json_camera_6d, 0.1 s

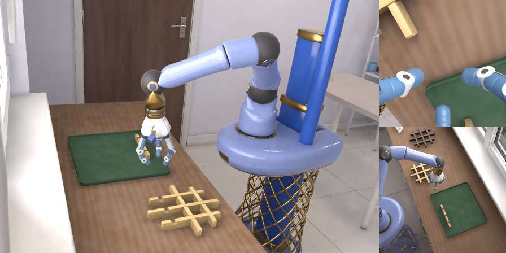R -102 101 1171, 0 90 43, -85 -23 48, 48, tips 0 -32 146, 28 16 146, -28 16 146. Base. Camera 1436, 10 -91 -40
{"arm": {"position": [-0.102, 0.101, 1.171], "rotation": [-0.534, 0.363, -0.763, -0.845, -0.226, 0.484], "gripper": 0.048, "thumb": [0.000, -0.032, 0.146], "index": [0.028, 0.016, 0.146], "middle": [-0.028, 0.016, 0.146]}, "base": [0.000, 0.000, 0.000]}

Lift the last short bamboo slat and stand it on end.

{"arm": {"position": [-0.116, 0.085, 1.207], "rotation": [-0.402, 0.361, -0.842, -0.915, -0.196, 0.353], "gripper": 0.048, "thumb": [0.000, -0.032, 0.146], "index": [0.028, 0.016, 0.146], "middle": [-0.028, 0.016, 0.146]}, "base": [0.000, 0.000, 0.000]}
